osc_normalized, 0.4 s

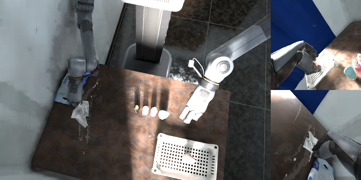R 549 -255 35, 11 -9 -99, 99 7 11, 0, tips 14 39 124, 24 50 125, 6 49 125, -13 48 121. L 542 243 251, 26 -6 -96, -93 25 -26, 30, tips 17 -23 123, 26 -70 124, 6 -70 125, -13 -40 66. Camera 762 92 1019, -33 -8 -94, -23 97 0

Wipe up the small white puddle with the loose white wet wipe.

[-0.238, -0.012, -0.019, 0.013, 0.008, -0.245, 1.00, 0.000, 0.000, 0.000, 0.000, 0.000, 0.000, 0.000, 0.000, 0.000, 0.000, 0.000, 0.000, 0.000, 0.000, 0.000, 0.000, 0.000, 0.000, 0.36, 0.000, 0.000, 0.000, 0.000, 0.000, 0.000, 0.000, 0.000, 0.000, 0.000, 0.000, 0.000]
